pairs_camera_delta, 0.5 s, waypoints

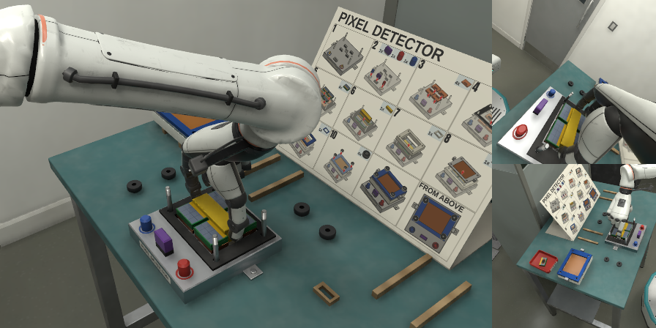R -48 76 836, 2 80 60, -59 -47 65, 60, tips 22 13 176, 22 125 178, 9 64 89, -14 61 80, -31 59 72. Base. Camera 611, -2 -81 -59

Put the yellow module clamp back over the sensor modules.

position x=+0 y=+0 z=+1 rotation rx=+0.1 ry=+0.0 rz=+0.1 grip=+19 thumb thumb_x=+0 thumb_y=-14 thumb_z=+0 index index_x=+0 index_y=+12 index_z=+0 middle middle_x=+0 middle_y=-2 middle_z=+9 ring ring_x=+0 ring_y=-1 ring_z=+6 little little_x=+0 little_y=-2 little_z=+5 | base forward=+0 left=+0 turn_left=+0.0
